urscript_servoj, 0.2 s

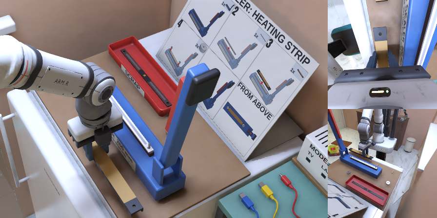R joints -6 16 120 0 44 105, 491 48 62, 0 0 -100, 99 -15 0, 29. Torso joints 430. Base. Camera 73 -575 1077, 46 46 -76, 75 -66 6
servoj([-0.1117, 0.2837, 2.0861, -0.0002, 0.7704, 1.8379])
rq_move(187)
set_torso([0.430])
set_base([0.000, 0.000, 0.0000])

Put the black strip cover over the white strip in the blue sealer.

servoj([-0.2028, 0.2786, 2.0133, 0.0000, 0.8504, 1.9278])
rq_move(255)
set_base([0.000, 0.000, -0.0001])
